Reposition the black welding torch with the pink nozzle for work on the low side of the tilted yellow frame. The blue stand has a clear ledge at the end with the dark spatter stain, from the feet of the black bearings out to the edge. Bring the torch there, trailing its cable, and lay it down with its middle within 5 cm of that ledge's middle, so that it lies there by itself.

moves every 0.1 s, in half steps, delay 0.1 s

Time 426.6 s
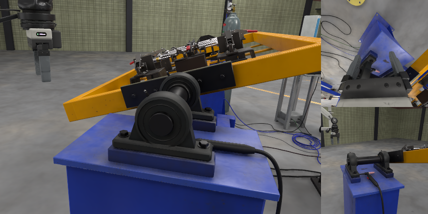C518 R435529384500600500446500584068

hold
R514500503500494500500
R535498508498482501500
R565498513496470500500
R590496520496458500500
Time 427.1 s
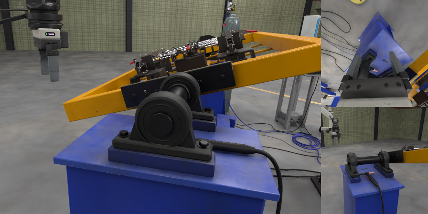C518 R440529385500600499439501579068

R608496522493448498500
R617496525492444497500
R622496525494442496500
R622496527494440496500
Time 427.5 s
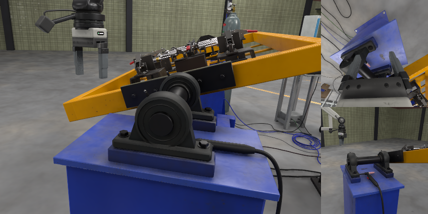C518 R467528391502600494412505547068

R622496527494440496500
R622496527494442496500
R622496527495442493500
R622496527495442493500
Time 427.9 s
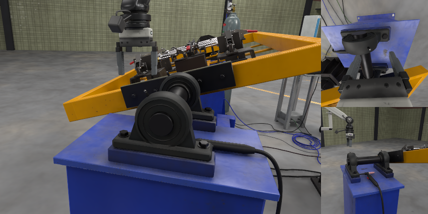C518 R493527396508599492401509506068

R622498527497440493500
R623504529497438493500
R616518527499436492500
R609534526499434492500
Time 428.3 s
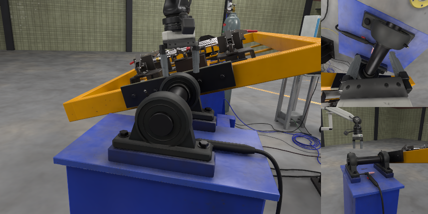C518 R518528402515599495408513462068

R598552526500434489500
R585568525500434489500
R571584521503434490500
R559598518503434492500
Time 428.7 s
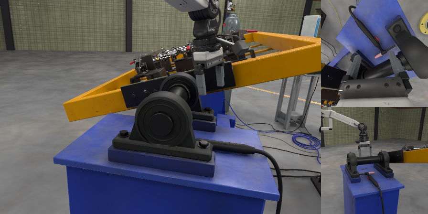C518 R537542406522597505438518424068

R544604515503440492500
R533600513504448494500
R521580511504460494500
R513556506503472497500
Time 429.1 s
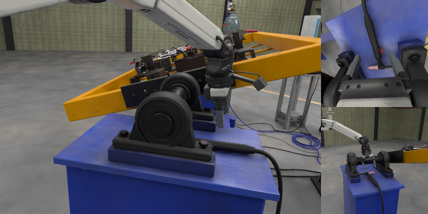C518 R544560408522596514468521407068

R506530504501484497500
R503514501502494499500
R501502502
R500500500500500500500
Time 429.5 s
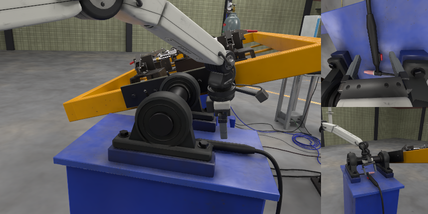C518 R546566409522596518478523405068

hold
R499504503500500500470
R502520506
R506536509
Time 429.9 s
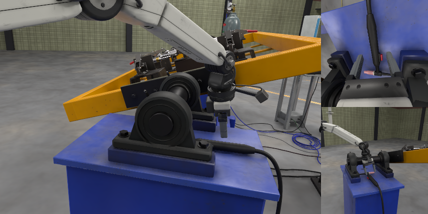C518 R546568409522596518478523405038

R506548510
R505550513
R504544511
R503536507
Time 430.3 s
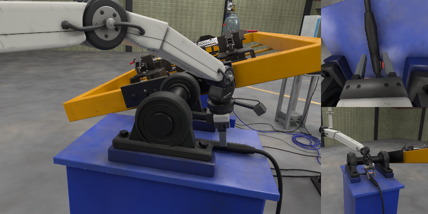C518 R547577412522596518478522405038

R502528506
R500520504
R501510502
hold
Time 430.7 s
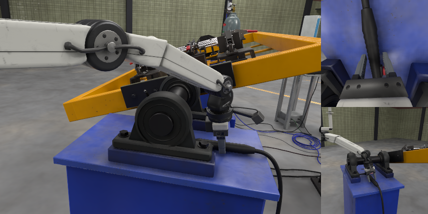C518 R547582413522596518478522405038

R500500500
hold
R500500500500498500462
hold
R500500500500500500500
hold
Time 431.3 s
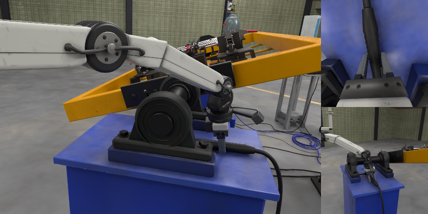C518 R547582413522596518479523405030

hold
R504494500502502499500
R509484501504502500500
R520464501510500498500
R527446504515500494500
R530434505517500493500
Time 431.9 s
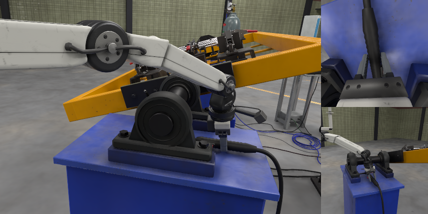C518 R550578413522595523479527406032

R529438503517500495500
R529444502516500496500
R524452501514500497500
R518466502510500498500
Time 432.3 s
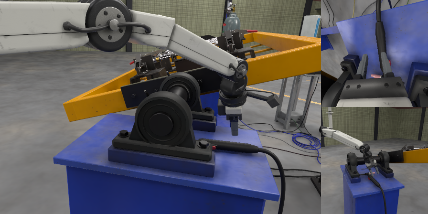C518 R556565414526591534480539410031

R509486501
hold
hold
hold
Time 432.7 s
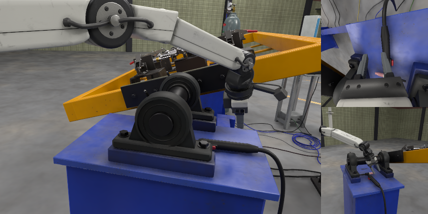C518 R558561414526589537480542412031

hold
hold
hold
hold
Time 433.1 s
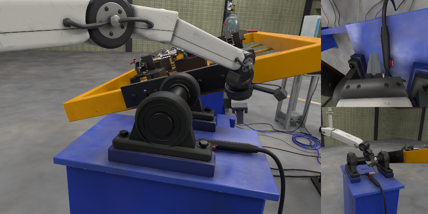C518 R558562414526589536480542411000

hold
R490510497496498500535
R482520492489498500500
R477524492485498500500
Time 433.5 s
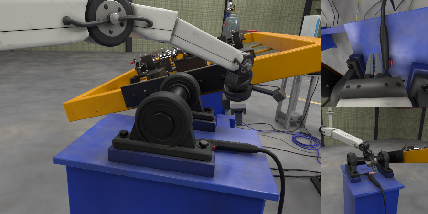C518 R556564413526591534481539410024

R479526491485498500500
R479528491487498499500
R480530493487500499500
R484536498488500498500
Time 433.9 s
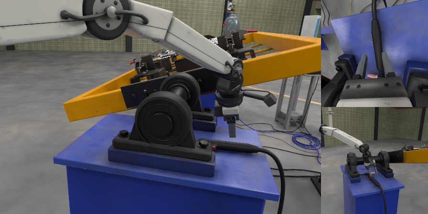C518 R551569411526593524482529406035

R491544504491498499500
R497546508
R499542509
R501534508
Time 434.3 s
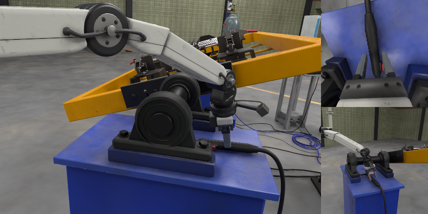C518 R550579412526594521483526405035

R501524508
R500514504
hold
R500500500
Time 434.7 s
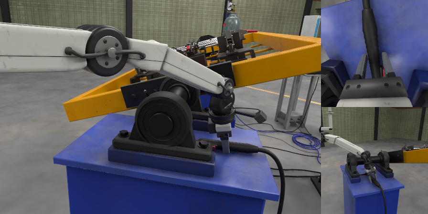C518 R550582414526594521483526405035

hold
hold
R500500500500500500465
hold
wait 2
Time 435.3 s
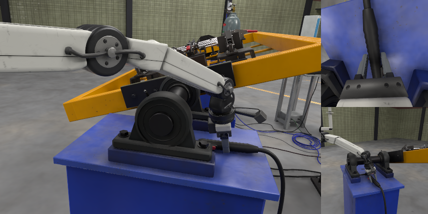C518 R550582414526594521483526405031

R502494499502502499500
R504482499501502497500
R507464502502502495500
R512446504504500494500
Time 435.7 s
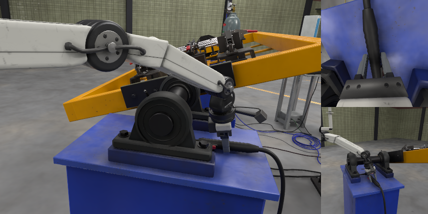C518 R550580413527594521482526405031

R519436503505500491500
R525432503505502491500
R529438503505502491500
R529446502505502491500
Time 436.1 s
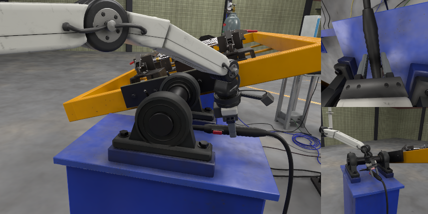C518 R555566414532592524483531406031

R522460502503502492500
R512478502
hold
hold
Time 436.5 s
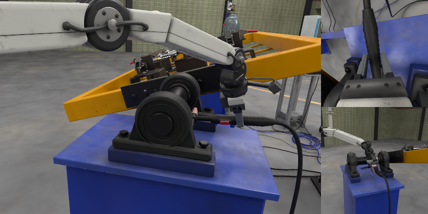C518 R558562414534591525483532407031

hold
hold
hold
R503496501
hold
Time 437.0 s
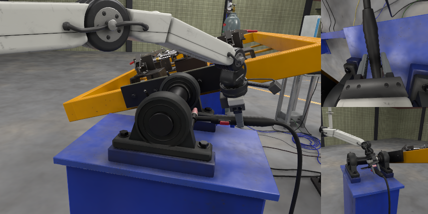C518 R558562414534591525483532407031

R503496501
hold
hold
hold
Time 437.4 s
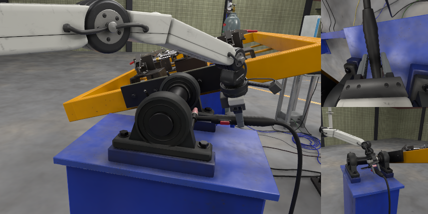C518 R558562414534591525483532407031

R501476497
R500452494499502498500
R500424489499506498500
R496412484498512501500
R492404473499522503500
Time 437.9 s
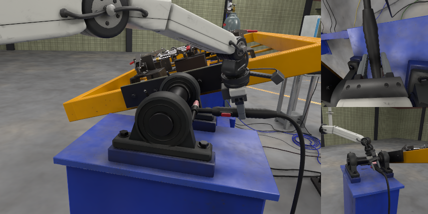C518 R558551412534591524480532407031

R485408463499532503500
R479430457497540503500
R473454455497546503500
R464472458497548503500
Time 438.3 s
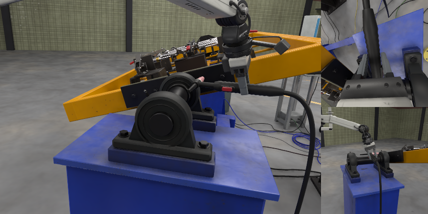C518 R554535404536592514456530415031

R455476462497548503500
R441478470497548503500
R430480474499548503500
R414482483501548502500
